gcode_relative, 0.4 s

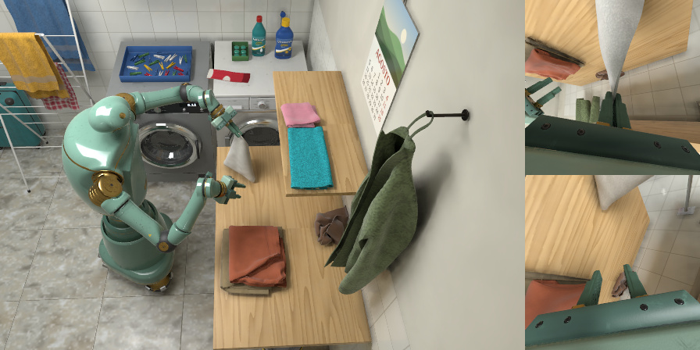R 615 -193 1054, 64 38 -67, 43 55 72, 39. L 617 66 1135, 66 -46 -60, 69 68 24, 3. Base. Camera 609 -1165 2450, 6 60 -80, 100 -6 3

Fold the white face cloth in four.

T2 G91 G1 X-23.8 Y-23.4 Z-28.5 A3.1 B-3.2 C0.0 S0.5
